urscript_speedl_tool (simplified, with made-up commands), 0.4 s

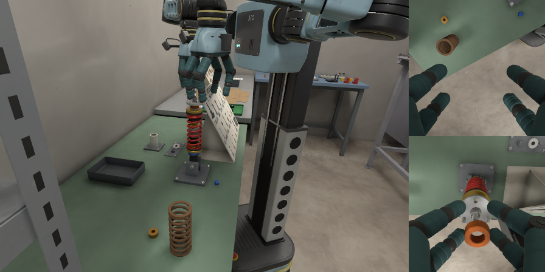R -45 146 779, 0 100 0, 15 0 99, 22, tips 19 -19 131, 19 19 131, -19 21 132, -19 -20 131. L 14 118 518, 0 100 1, 67 0 74, 63, tips 18 39 131, 19 -40 131, -19 -40 131, -19 40 131. Base. Camera 511, 1 40 92, 100 -3 0

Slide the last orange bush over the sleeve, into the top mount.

right: speedl(in_tool([0.006, -0.006, 0.018, 0.00, 0.00, 0.00]), a=5)
right: rq_move(205)
right: set_thumb([0.000, 0.000, 0.000])
right: set_index([0.000, 0.000, 0.000])
right: set_middle([0.000, -0.008, -0.005])
right: set_ring([0.000, 0.005, -0.003])
left: speedl(in_tool([0.000, 0.000, 0.000, 0.00, 0.00, 0.00]), a=5)
left: rq_move(110)
left: set_thumb([0.000, 0.000, 0.000])
left: set_index([0.000, 0.000, 0.000])
left: set_middle([0.000, 0.000, 0.000])
left: set_ring([0.000, 0.000, 0.000])
set_base([0.000, 0.000, 0.000])
